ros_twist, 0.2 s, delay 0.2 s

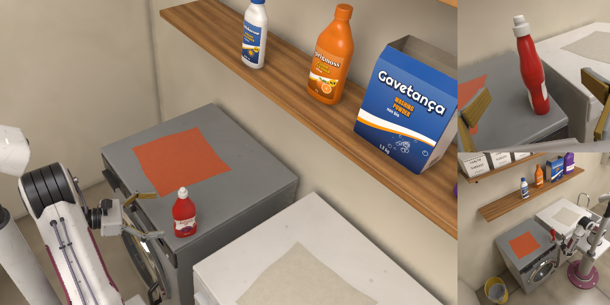R 307 343 135, 92 -33 -21, -34 -94 0, 144. Camera 10 -355 1117, 45 56 -69, 80 -60 4

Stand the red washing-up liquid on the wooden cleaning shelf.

twist: {linear: {x: 0.048, y: -0.007, z: -0.018}, angular: {x: -0.02, y: -0.07, z: -0.07}}
gripper: {position: 0.144}
